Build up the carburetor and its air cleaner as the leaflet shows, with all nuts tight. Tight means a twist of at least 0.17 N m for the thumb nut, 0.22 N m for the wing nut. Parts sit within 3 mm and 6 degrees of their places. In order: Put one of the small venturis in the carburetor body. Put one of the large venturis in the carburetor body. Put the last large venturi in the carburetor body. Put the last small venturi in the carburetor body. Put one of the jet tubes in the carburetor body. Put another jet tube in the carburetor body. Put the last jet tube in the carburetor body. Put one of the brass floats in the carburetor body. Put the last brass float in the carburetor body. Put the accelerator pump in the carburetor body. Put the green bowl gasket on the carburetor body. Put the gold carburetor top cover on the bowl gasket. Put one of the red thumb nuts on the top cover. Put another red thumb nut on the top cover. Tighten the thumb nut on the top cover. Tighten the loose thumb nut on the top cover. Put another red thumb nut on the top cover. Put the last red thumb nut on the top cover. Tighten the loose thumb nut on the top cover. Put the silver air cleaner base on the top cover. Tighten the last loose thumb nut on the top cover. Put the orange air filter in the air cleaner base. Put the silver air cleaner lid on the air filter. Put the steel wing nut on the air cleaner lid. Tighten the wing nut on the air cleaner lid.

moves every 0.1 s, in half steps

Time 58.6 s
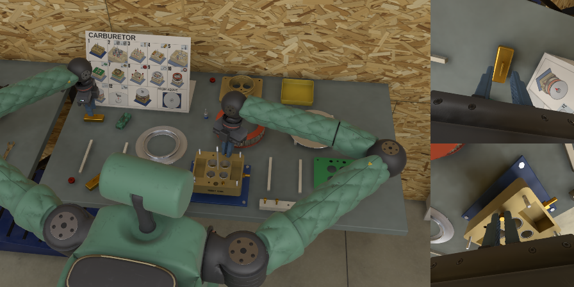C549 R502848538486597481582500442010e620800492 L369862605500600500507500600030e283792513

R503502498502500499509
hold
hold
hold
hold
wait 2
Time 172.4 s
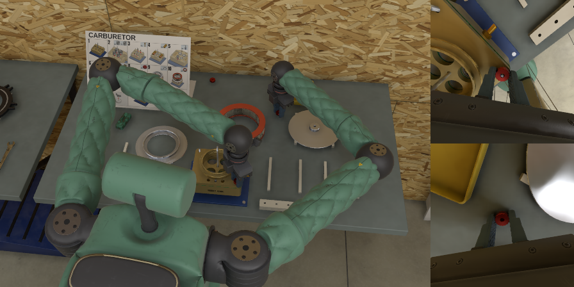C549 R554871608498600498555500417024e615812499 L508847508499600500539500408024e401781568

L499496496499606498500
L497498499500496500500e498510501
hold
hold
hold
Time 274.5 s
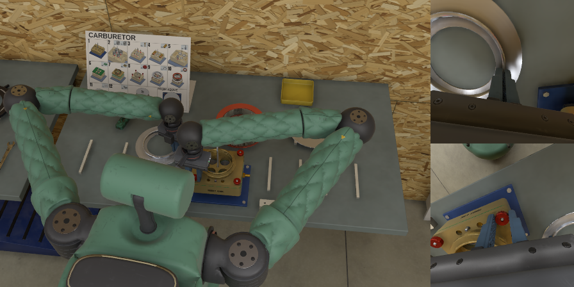C549 R472846513501600502407500537024e598787513 L453872562501600500589500455002e329798555

R501496494500616500500
R501496494500614500500
R499496496500608500515e503478493
R499496496500570500508
hold
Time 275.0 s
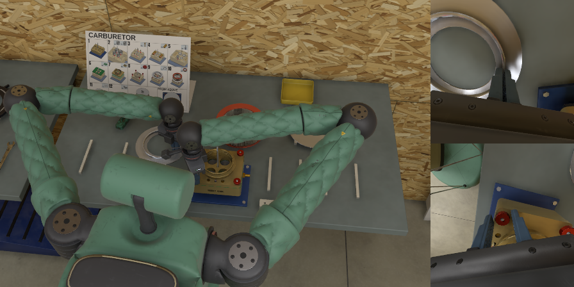C549 R473845514502600501464500593032e598780512 L453872562501600500589500455002e329798555

hold
R501498497500492500500
R501498497500454500500
R501498497500412500500
R502498499500388500500
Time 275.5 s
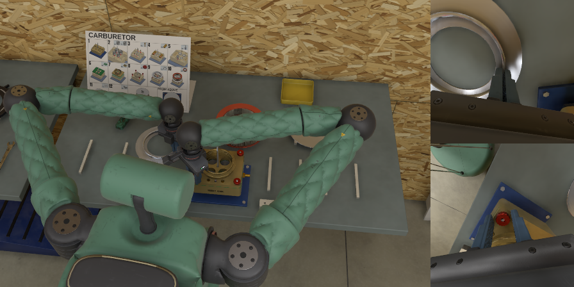C549 R472845513502600501430500571032e598783513 L453872562501600500589500455002e329798555

R502498499500386500500
R502498499500382500500e504528502
R501498497500382500500
R501498497500386500500
R501500497500384500500
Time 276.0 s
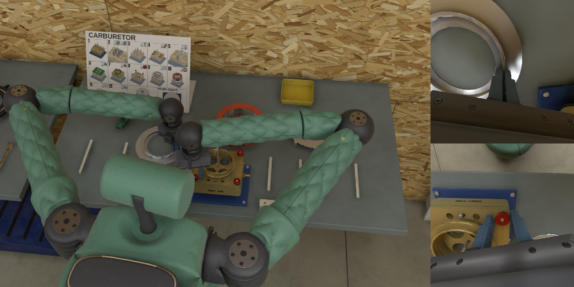C549 R471845511500600502403500474032e598789514 L453872562501600500589500455002e329798555

R502498499500386500500
R502498499500384500500e503526501
R501498497500386500500
R499498498500384500500
R499498498500386500500
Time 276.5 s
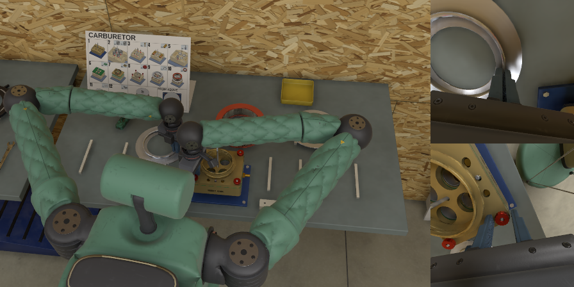C549 R473845510498600501474500404032e598796515 L453872562501600500589500455002e329798555

R501498497500384500500e503524501
R502496496501384502500
R502496496501384502500
R501498497500384500500
R501498497500384500500
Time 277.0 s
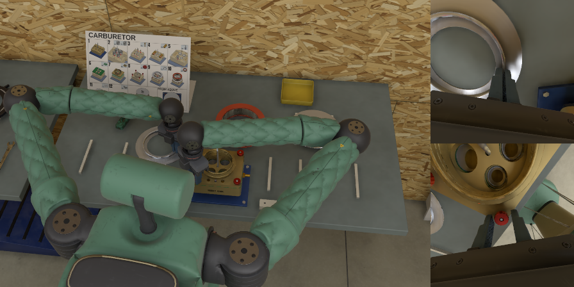C549 R475845510498600498570500428032e598801516 L453872562501600500589500455002e329798555

R500496500500384500500e500520500
R502498499502384499500
R502498499503386501500
R501498497501384502500
R502498496500384500500
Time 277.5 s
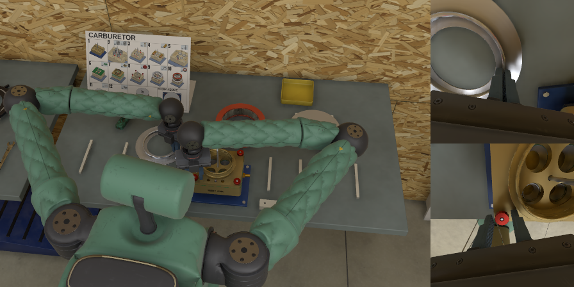C549 R476845511500600498599501514032e598806516 L453872562501600500589500455002e329798555

R502500496500382500500e503524498
R501500497500384500500
R501498497500386500500
R499498498500386500500
R501498497500390500500e502524499
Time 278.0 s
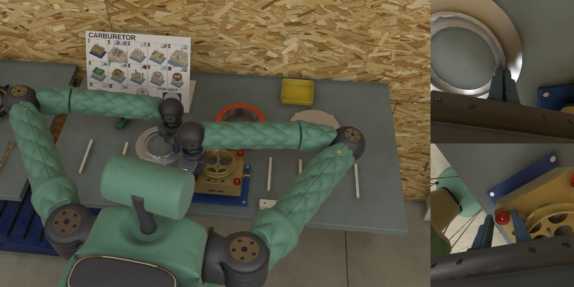C549 R475846513502600499536500593032e597812517 L453872562501600500589500455002e329798555

R501498497500432500500
hold
R502496499501496502500
hold
R501498497500500500500
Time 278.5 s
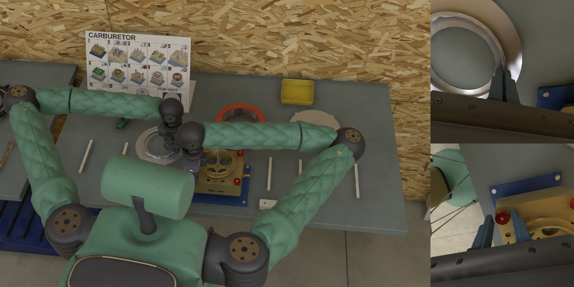C549 R475845514502600500507500600032e597813517 L453872562501600500589500455002e329798555

R501498497500500500468
hold
hold
R501498497
R499498496500508500500
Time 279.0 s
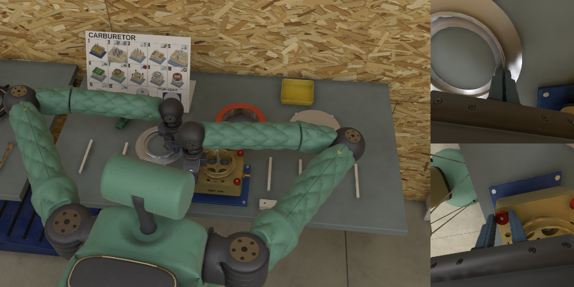C549 R475845514502600500507500600024e597813517 L453872562501600500589500455002e329798555

R499498496500546500500
R499498496500590500500
R499498496500612500500e508486494
R501498497500616500500
R501498497500618500500
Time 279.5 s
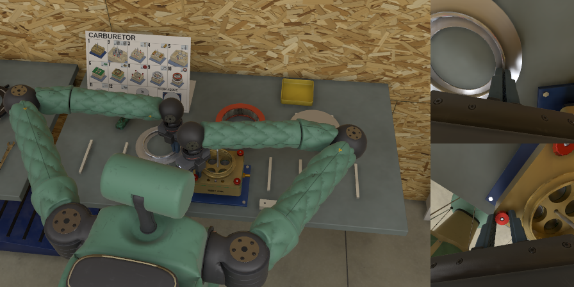C549 R476845513501600498571500570024e597809517 L453872562501600500589500455002e329798555

R501498497500618500500
R501498497500616500500e508486494
R501498497498616501500
R502498496498616501500
R502496496500616500500e510486493
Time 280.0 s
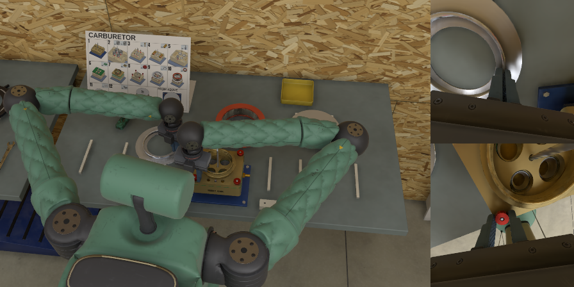C549 R475845510499600498593500463024e598805516 L453872562501600500589499455002e329798555

R503496498500616500500
R503496498500618500500
R503498498500616500500e507486493
R503498498500614500500
R503498498500614500500
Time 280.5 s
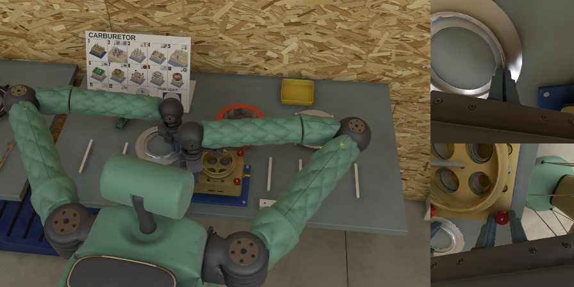C549 R473846510497600500514500401024e598799515 L453872562501600500589500455002e329798555

R502496496500616500500e506480494
R502496496499618498500
R504496495499616498500
R504496495500614500500
R504496495500614500500
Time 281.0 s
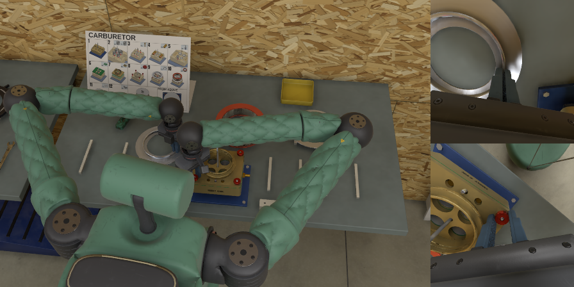C549 R472846511498600502428500431024e598793514 L453872562501600500589499455002e329798555

R504496495498616501500e506480491
R503496493498618501500
R501496494498616501500
R501496494498616501500
R501496494498614501500e504482492
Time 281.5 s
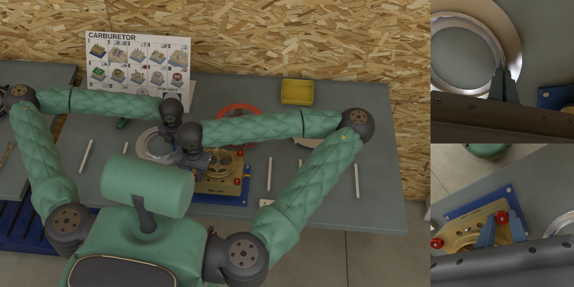C549 R472846513501600503407500537024e598787513 L453872562501600500589500455002e329798555

R501496494498616501500
R501496494498618501500
R499496496500608500514
R499496496500570500508
R499496496500528500500
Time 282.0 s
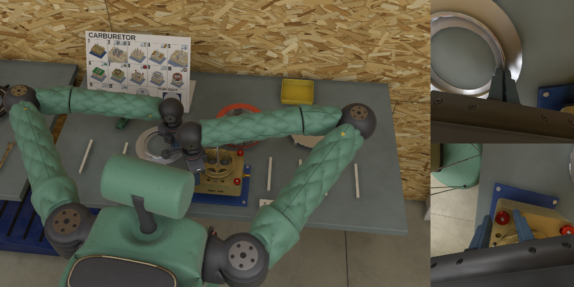C549 R473845514502600501465500594038e598781512 L453872562501600500589500455002e329798555

hold
hold
hold
R501498497500492500500
R501496497500454500500e507514500
R501496497500412500500
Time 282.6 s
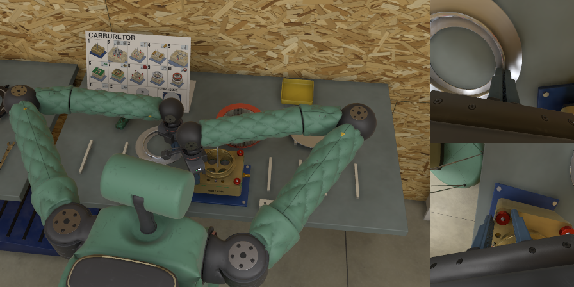C549 R473845514502600501455500589032e598782512 L453872562501600500589500455002e329798555

R502498499500390500500
R501500497500388500500e507530503
R499498498500388500500
R499496498500388500500
R502498499500388500500
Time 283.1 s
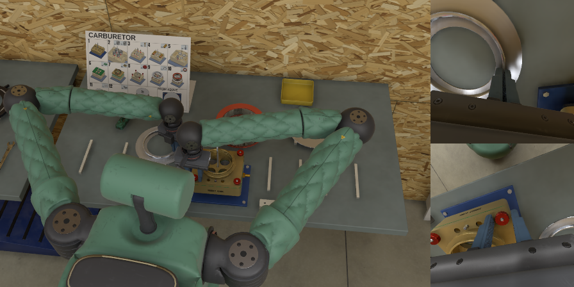C549 R471845512500600502400500509032e598788514 L453872562501600500589500455002e329798555

R502498499500388500500
R501498497500386500500e504530502
R501498497500388500500
R501500497500386500500
R501500497500386500500e506528501
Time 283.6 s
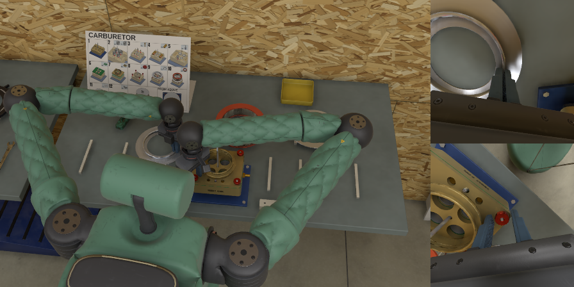C549 R472845510498600501440500420032e598795515 L453872562501600500589500455002e329798555

R502498499500386500500
R502498496500388500500
R501498497501386502500
R501496497501388502500e506526498
R501498497502388499500
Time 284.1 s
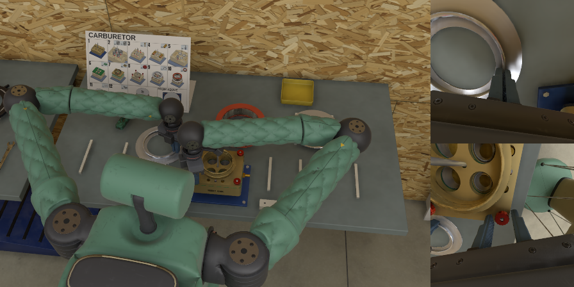C549 R474845510497600499537500407032e598800515 L453872562501600500589500455002e329798555

R501496497502388499500
R499496498500388500500
R501498497500388500500e504524499
R501500497500388500500
R501498497501388502500
